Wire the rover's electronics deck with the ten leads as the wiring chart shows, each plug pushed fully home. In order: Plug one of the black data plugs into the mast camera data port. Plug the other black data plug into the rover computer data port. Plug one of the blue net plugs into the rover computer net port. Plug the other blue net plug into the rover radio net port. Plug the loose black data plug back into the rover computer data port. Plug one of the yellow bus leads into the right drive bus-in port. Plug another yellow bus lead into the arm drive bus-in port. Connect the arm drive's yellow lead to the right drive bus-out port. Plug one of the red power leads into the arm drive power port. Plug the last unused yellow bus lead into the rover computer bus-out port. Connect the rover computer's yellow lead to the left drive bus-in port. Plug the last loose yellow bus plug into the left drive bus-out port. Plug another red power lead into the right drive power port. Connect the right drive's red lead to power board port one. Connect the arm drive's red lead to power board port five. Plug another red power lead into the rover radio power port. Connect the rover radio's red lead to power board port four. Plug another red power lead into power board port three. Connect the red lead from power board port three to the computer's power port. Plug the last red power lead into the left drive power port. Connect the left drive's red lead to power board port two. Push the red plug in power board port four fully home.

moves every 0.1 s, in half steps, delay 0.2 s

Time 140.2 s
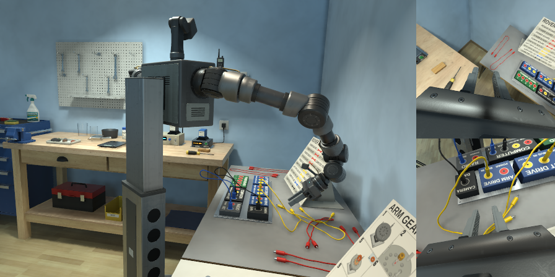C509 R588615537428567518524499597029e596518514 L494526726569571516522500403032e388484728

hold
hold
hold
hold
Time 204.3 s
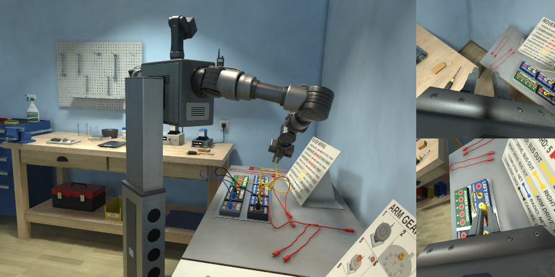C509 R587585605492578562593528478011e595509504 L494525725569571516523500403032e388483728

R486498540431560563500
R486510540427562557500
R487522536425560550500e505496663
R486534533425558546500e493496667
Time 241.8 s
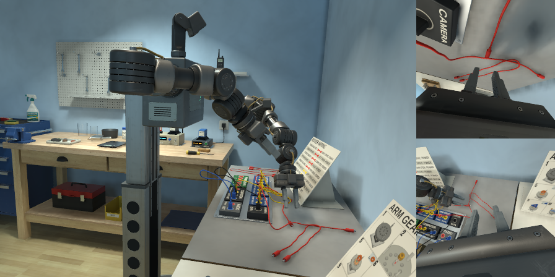C509 R553549468569570516523499403033e456494418 L584613517503585447600500505029e568526608

L503508499492502499500
L503520497484502498500
L503540499479502499500e492540523
L501552498483502500500e482546509
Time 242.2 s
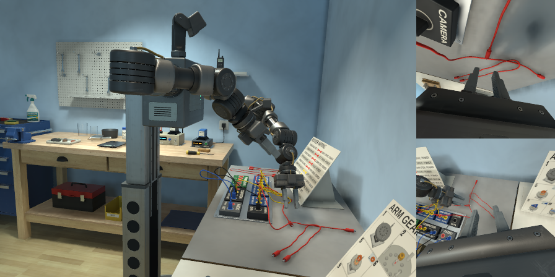C509 R553549468569570516523499403033e456494418 L585613517502584446600500504029e568527608

L501558498489502500500
L499558496
L499544497498500499500
L498528499
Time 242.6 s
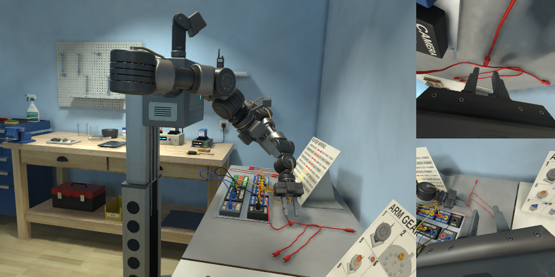C509 R553549468569570516523499403033e456494418 L585623516501578437600500503029e563537609

L499512502
hold
hold
hold
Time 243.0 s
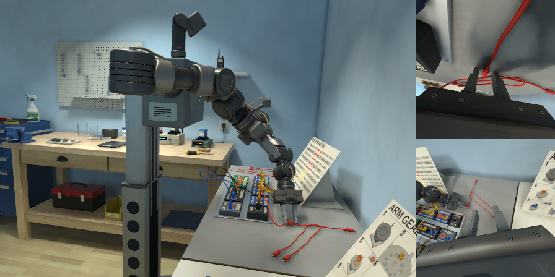C509 R553549468569570516523499403033e456494418 L585628516502577437600500503029e561540608

hold
hold
hold
hold
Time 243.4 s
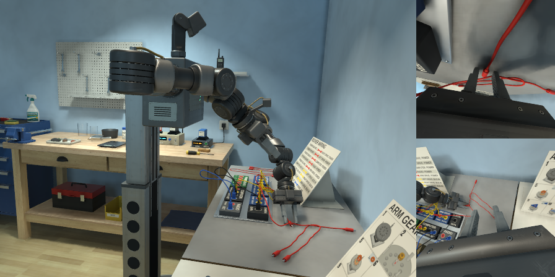C509 R553549468569570516523499403033e456494418 L585628516502577436600500503029e561540608

hold
L500502500500500500471
hold
hold
hold
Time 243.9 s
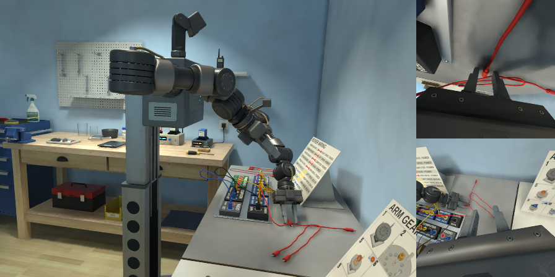C509 R553549468569570516523499403033e456494418 L585628516502577436600500503029e561540608

hold
hold
L502498501
L502484501
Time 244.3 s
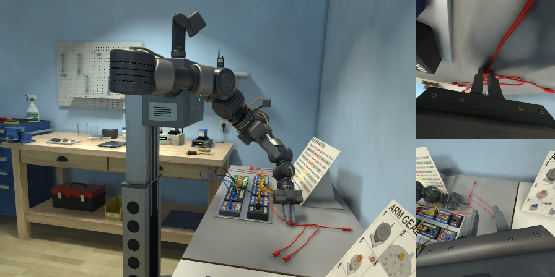C509 R553549468569570516523499403033e456494418 L585628516502577436600500503011e561540608

L503464499
L501436496
L501418498
L502412501499504497500e538440526
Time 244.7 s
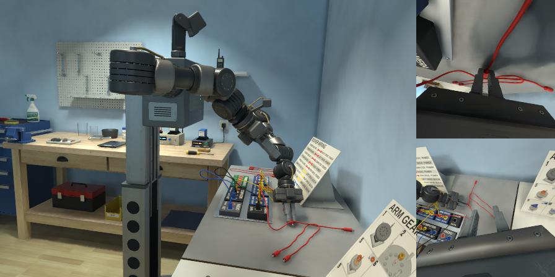C509 R553549468569570516523499403033e456494418 L585625516502577437600500503011e563538609

L501412503499506496500
L501402504499512491500
L498386512499518485500
L495374532497532473500e540404556
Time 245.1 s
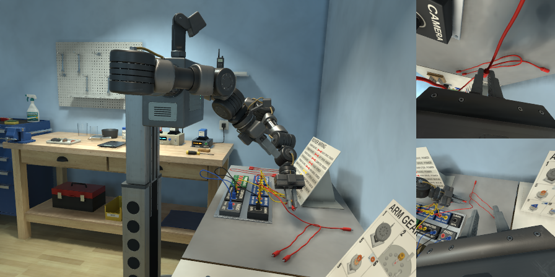C509 R553549468569570516523499403033e456494418 L585610516502577436600498501011e570528614

L488370559496544463500e539394582
L475380591495554454500e534394609
L462396616493558447500e523406629
L455420635494560445500
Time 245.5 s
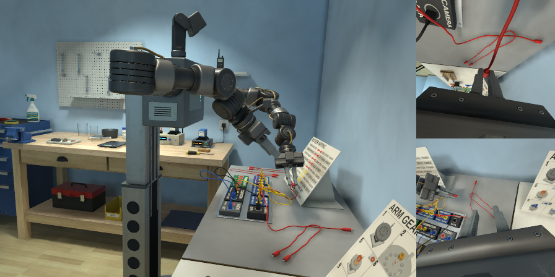C509 R553549468569570516523499403033e456494418 L584587521503576435597482483011e577511624

L454438645494562445500
L453456647494560443500
L453468647493560442500e467474656
L455476647493558442500
